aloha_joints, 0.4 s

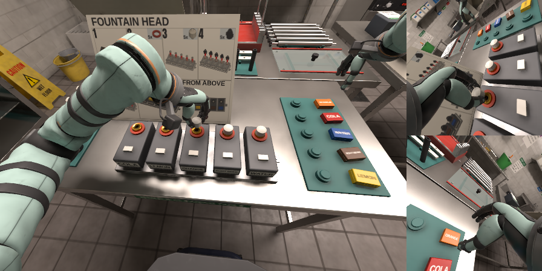R joints 100 78 -75 83 95 -77 70, 678 -371 116, 0 0 -100, 96 -26 0, 59, tips 13 3 105, 18 75 105, 4 75 105. L joints 74 43 -30 123 101 -117 75, 488 54 106, 0 0 -100, -75 67 0, 18, tips 13 -24 104, 18 -54 105, 3 -55 105. Torso joints 130. Base. Head 5 37. Camera 227 7 404, 59 7 -81, 9 -100 -3
[1.293, 0.743, -0.532, 2.153, 1.766, -2.051, 1.304, 0.22, 0.013, -0.024, 0.104, 0.018, -0.054, 0.105, 0.003, -0.055, 0.105, 1.743, 1.365, -1.316, 1.443, 1.667, -1.338, 1.217, 0.73, 0.013, 0.003, 0.105, 0.018, 0.075, 0.105, 0.004, 0.075, 0.105, 0.130, 0.000, 0.000, 0.000, 0.090, 0.648]

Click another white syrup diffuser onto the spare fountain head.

[1.286, 0.742, -0.531, 2.155, 1.759, -2.047, 1.298, 0.03, 0.014, -0.034, 0.102, 0.017, -0.048, 0.103, 0.003, -0.051, 0.104, 1.743, 1.365, -1.316, 1.443, 1.667, -1.338, 1.217, 0.74, 0.013, 0.003, 0.105, 0.018, 0.075, 0.105, 0.004, 0.075, 0.105, 0.130, 0.000, 0.000, 0.000, 0.089, 0.648]
